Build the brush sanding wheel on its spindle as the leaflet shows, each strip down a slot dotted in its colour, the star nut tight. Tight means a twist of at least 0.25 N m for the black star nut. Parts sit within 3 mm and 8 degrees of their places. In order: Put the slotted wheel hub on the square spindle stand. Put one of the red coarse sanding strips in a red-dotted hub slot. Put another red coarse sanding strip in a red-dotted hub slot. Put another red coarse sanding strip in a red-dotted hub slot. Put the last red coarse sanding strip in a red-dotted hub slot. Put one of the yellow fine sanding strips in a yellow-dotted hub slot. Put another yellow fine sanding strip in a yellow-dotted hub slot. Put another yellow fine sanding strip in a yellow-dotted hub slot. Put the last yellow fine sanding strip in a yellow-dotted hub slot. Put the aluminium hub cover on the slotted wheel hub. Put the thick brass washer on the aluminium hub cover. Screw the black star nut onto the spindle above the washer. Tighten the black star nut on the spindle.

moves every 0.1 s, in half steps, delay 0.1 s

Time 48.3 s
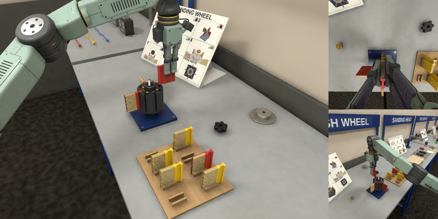C537 R507591432500600500544500410008e425553402

R495514503
R498518502
R498512500
hold
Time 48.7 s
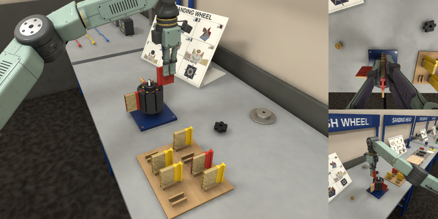C537 R506592433501600500545499411008e423554403

hold
R500506502
R500502502
R498496502
R498492500
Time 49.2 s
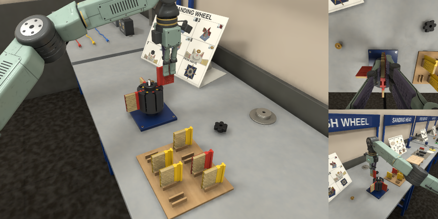C537 R506592433500600499545499411008e424554403

R500492500
hold
R500500500
hold
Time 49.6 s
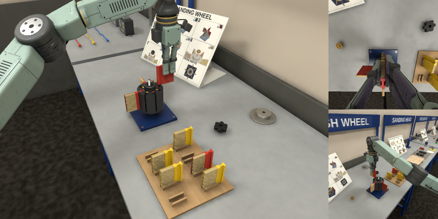C537 R506591433500600499545499411008e424554403

R500498500
R504500499
R506504499502500500500
R504512501
R502516500
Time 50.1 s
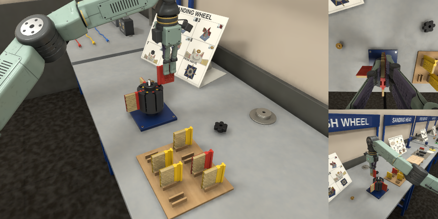C537 R506592433500600500545500411008e424554402

R500514502
R500506500
hold
hold
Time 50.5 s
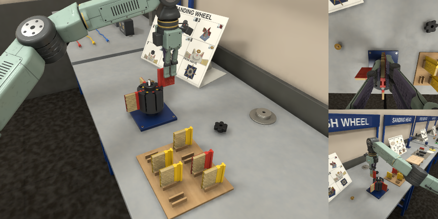C537 R506594433500600500545500411008e424555403

R500514500
R498534502
R498560502
R498574502
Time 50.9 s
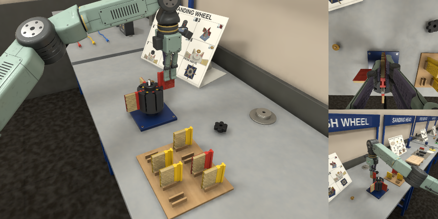C537 R506599433500600500545500411008e423556404

R498566502
R498546500
R498520500
hold
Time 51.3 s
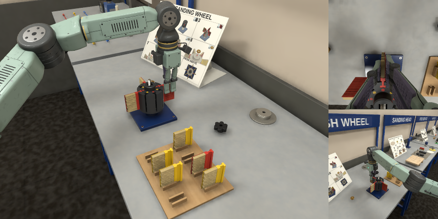C537 R506610433500600500545500411008e420560408

R500508500500502500500
hold
hold
R498508500500500500518
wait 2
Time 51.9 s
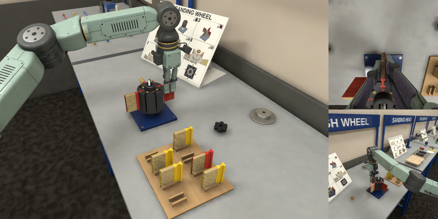C537 R506610433500600500544500410009e420561408

hold
hold
R502498500
hold
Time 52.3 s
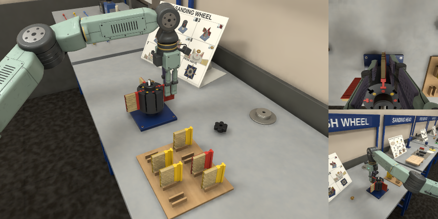C537 R506611433500600500544500410026e419561408

hold
hold
R498486500
R498468498500500500505
R504442488
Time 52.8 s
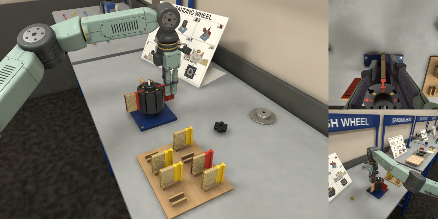C537 R506610433500600500544500410026e420560408

R508428473
R515440444500500500497
R520464416
R524490403e509496493
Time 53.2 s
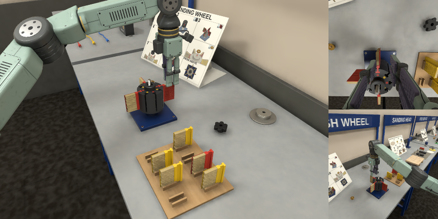C537 R507598427501600500544500410031e421555404

R526502403e515506496
R528506401
R529504399
R528502393e532504489
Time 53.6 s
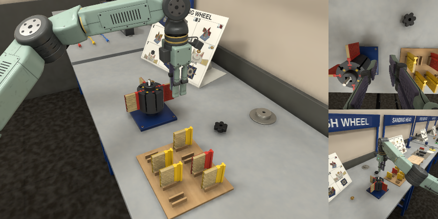C537 R513597407500600501545501410028e424554403

R525504397e536516492
R525506397498502502500e539512486
R528508393
R527512395
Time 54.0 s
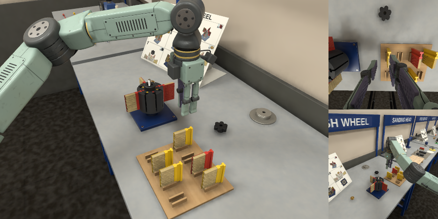C537 R518597385500600501544500410028e431555400

R524522401
R520534412
R516544426
R512544451
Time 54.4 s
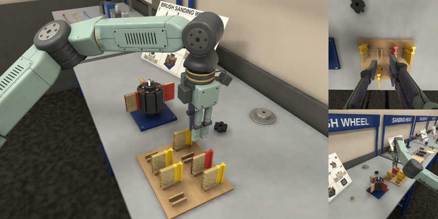C537 R523602364500600501544501410028e440555394

R507534479
R503520494
hold
hold
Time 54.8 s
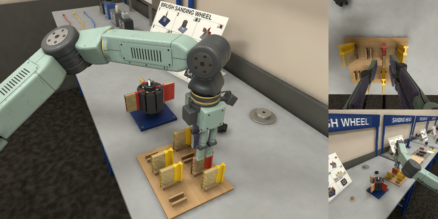C537 R525609357500600500544500410028e443558393

hold
hold
R500512500
R502524498
R500538498
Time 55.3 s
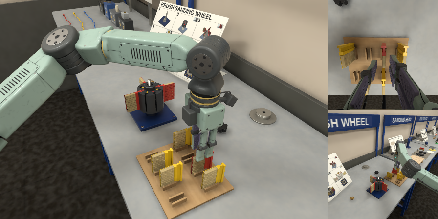C537 R525610357500600500544500410028e443558394

R498544498
R498540498
R500528498500500498500
hold
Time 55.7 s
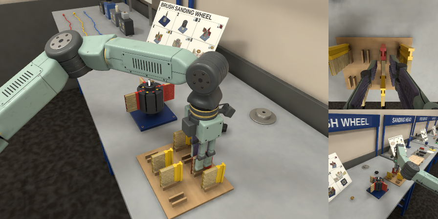C537 R525618357500600500544500410028e443562395

R500502500
hold
R500500500500500500472
hold
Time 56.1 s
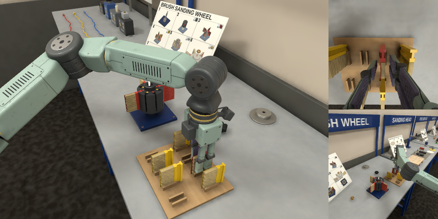C537 R525620357501600500544500410028e443562396

R500500500
hold
hold
hold
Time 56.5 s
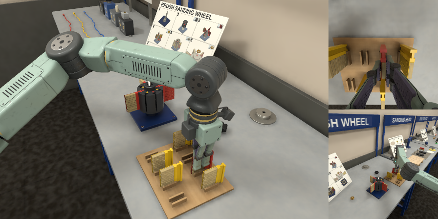C537 R525620357501600500544500410009e443562396

hold
hold
hold
hold
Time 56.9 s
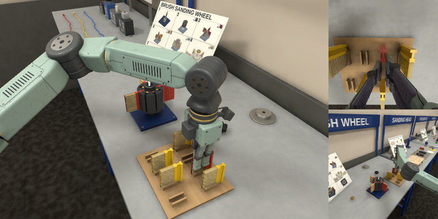C537 R525620357500600500544500410008e443562395

hold
hold
R500486500
R500468500
R500438500
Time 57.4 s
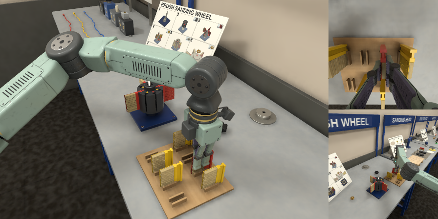C537 R525619357500600500544500410008e443562395

R497416504500498500500
R491406517500490500500e493476493
R485412530500478502500e488488502
R476434549500458502500e474484510
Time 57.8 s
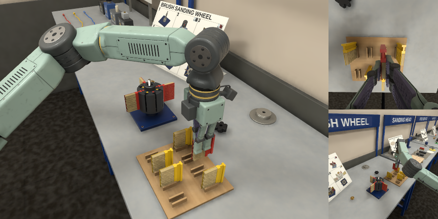C537 R524603358501600500546500411008e442556393

R468452562500440502500
R464470569500432500500
R464476571500430500500e454490523
R462484573500430500500e457504527
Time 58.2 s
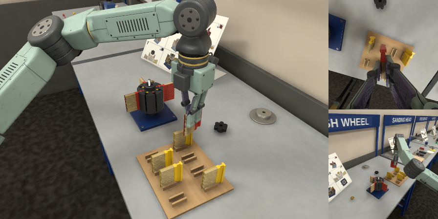C537 R518592370501600500576499435008e434552396

R462490571500432502500e458502523
R462492573502430502500e455492517
R463490575502428500500e453486513
R463492575500430500500e454488511
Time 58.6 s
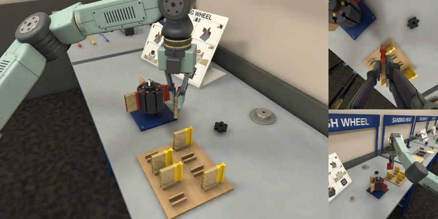C537 R510589385500600500598500480008e425552401

R464492573500432500500e463506516
R462496573500436502500e467512519
R464502571500442502500e465506515
R473512552500464500500e472504512
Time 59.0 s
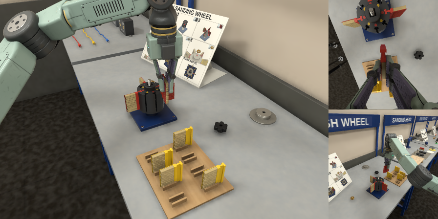C537 R503587400500600500596500529008e416552405

R487520530502484500500
R496518513
hold
hold
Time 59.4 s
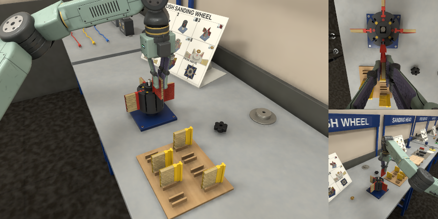C537 R499591408500600500589500545008e412553406

hold
R498504502500502498500
R497508506500504498500
R497512506
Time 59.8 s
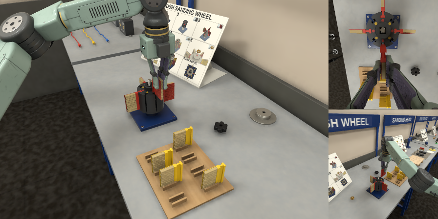C537 R499591409501600501590499545008e411553407

R500516502
hold
R500504500
hold
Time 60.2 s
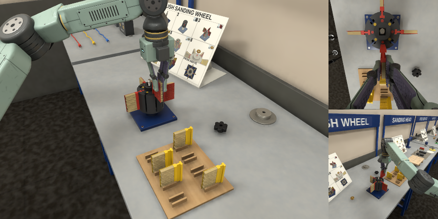C537 R499593409501600501590499544008e411554407

hold
R500518500
R498538500500502498500
R496562499500504500500
R496572499500506500500
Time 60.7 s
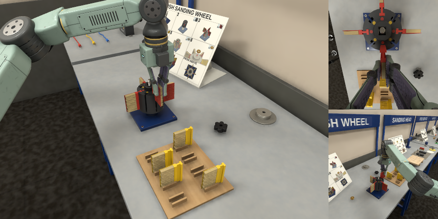C537 R498599409501600501590499543008e410556408

R496564497
R496544497
R496520497
R498508500
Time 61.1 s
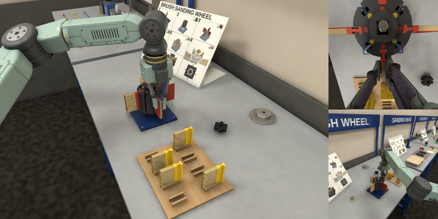C537 R498610409501600501591499541008e408561411

R500504500
hold
R500504500500500500518
hold
hold
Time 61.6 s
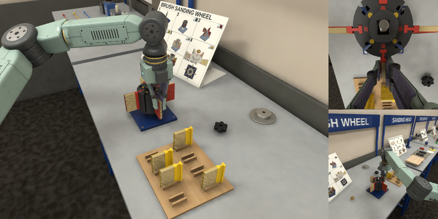C537 R498610409501600501591499541008e408561411

hold
hold
hold
hold
